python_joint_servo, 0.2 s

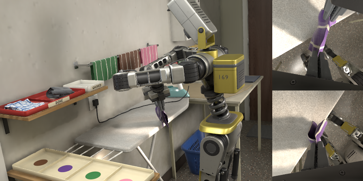R joints 92 20 -103 94 107 -83 -65, 376 -39 989, -29 1 -96, -67 -72 20, 3. L joints 87 34 -99 129 76 -67 57, 310 25 988, 5 -29 -96, -64 -74 19, 3. Torso joints 490. Base. Camera -519 1482 1513, 55 -80 -24, -84 -54 -10
right.servo_j([1.601, 0.346, -1.789, 1.633, 1.871, -1.445, -1.138])
right.gripper.move(0.003)
left.servo_j([1.514, 0.592, -1.733, 2.245, 1.329, -1.161, 0.999])
left.gripper.move(0.003)
torso.move(0.490)
base.move(0.000, 0.000, 0.000)

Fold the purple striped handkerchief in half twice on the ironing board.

right.servo_j([1.572, 0.276, -1.790, 1.516, 1.868, -1.459, -1.179])
right.gripper.move(0.005)
left.servo_j([1.495, 0.646, -1.742, 2.212, 1.343, -1.132, 0.911])
left.gripper.move(0.000)
